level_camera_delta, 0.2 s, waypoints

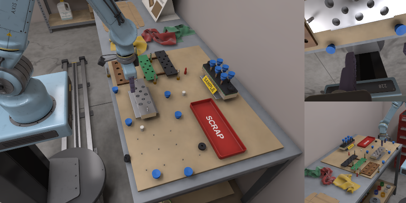R -103 522 622, 0 100 0, 28 0 -96, 66. Base. Camera 683, -1 73 69, 100 2 0

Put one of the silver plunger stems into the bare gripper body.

R511505520500500500460 B500500500
